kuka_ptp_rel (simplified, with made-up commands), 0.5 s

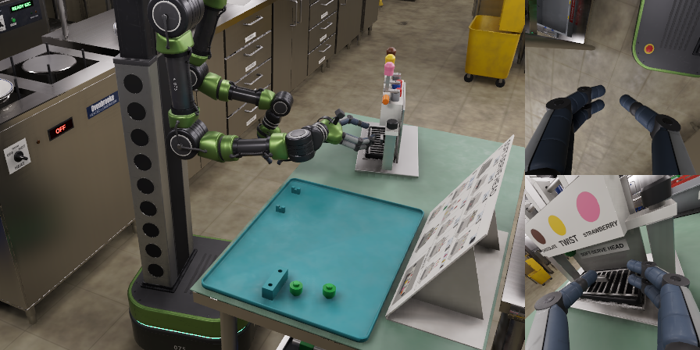R joints 4 -5 106 89 -68 32, 599 -86 987, 88 44 -18, 37 -87 -31, 42, tips 0 -30 146, 12 29 147, -12 29 146. L joints 2 -27 109 0 -110 0, 249 227 677, 19 1 -98, -98 -4 -19, 20, tips 0 19 145, 12 -18 147, -12 -18 147. Torso joints 608. Base. Camera 679 -1668 1772, -21 83 -51, 97 24 0

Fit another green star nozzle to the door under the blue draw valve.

R: PTP_REL {A1 13.31, A2 3.63, A3 8.97, A4 -19.66, A5 -3.98, A6 43.14}
R: GRIP(42.7)
L: GRIP(20.8)
